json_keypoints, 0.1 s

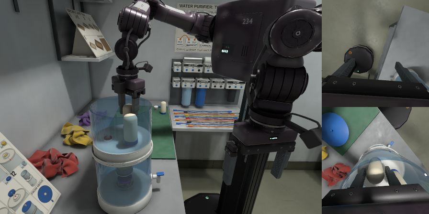R 521 -80 1071, 0 0 -100, -36 93 0, 52. L 384 300 1045, -1 0 -100, 94 -33 0, 110. Base. Camera 726 469 1322, -48 -80 -36, -86 50 3
{"right": {"points": [521.3, -79.8, 1191.3, 534.2, -113.5, 1071.4, 508.5, -46.3, 1071.3]}, "left": {"points": [384.2, 300.2, 1164.9, 444.8, 278.0, 1044.6, 322.3, 321.3, 1045.1]}, "base": [0.0, 0.0, 0.000]}

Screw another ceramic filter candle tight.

{"right": {"points": [521.8, -79.0, 1190.2, 534.4, -112.3, 1070.3, 509.1, -46.0, 1070.2]}, "left": {"points": [384.6, 300.4, 1164.9, 445.3, 278.2, 1044.8, 322.7, 321.5, 1045.1]}, "base": [0.1, 0.0, 0.000]}
